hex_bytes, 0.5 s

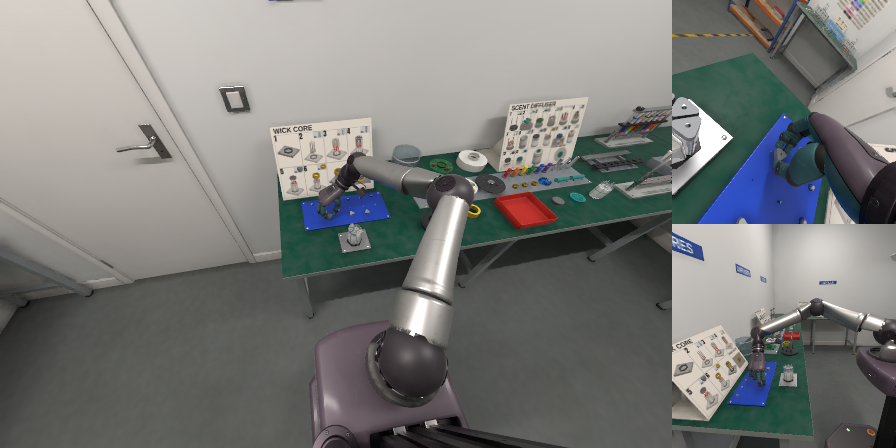R -24 694 596, 0 100 0, -93 1 -36, 15, tips 15 32 124, 23 62 125, 6 61 125, -10 41 60, -22 40 54. Base. Head -9 52. Camera 1517, 0 79 62, 100 0 0

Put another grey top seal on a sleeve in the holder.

90C7AD6B77EE806346FFD800800800800800800800800800800800800800800800800800800800800
